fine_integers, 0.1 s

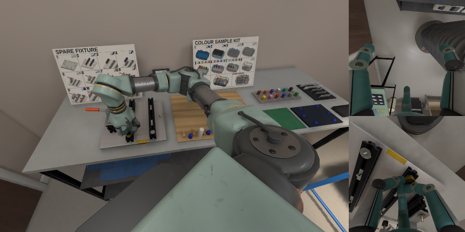R 458 -131 68, 0 0 -100, 49 87 0, 7, tips 0 -12 145, -9 5 134, -8 -10 139. L 307 331 324, 0 0 -100, 0 -100 0, 142, tips 0 82 147, 71 -41 147, -71 -41 147. Base. Head -43 49. Camera 83 -55 554, 48 -45 -75, -68 -74 0
45831,-13065,6849,-7910,-30402,20,722,0,-1190,14498,-934,453,13397,-807,-960,13933,30653,33107,32389,31411,41,-5,14210,0,8201,14657,7110,-4105,14652,-7109,-4105,14653,0,0,0,-7441,8511

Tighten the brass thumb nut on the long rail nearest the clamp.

45680,-12608,6888,-7735,-30408,1,257,0,210,13598,-734,-147,13397,893,-760,13033,30703,33194,32357,31399,39,6,14210,0,8202,14656,7110,-4105,14652,-7109,-4105,14653,7,-6,-1,-7435,8511
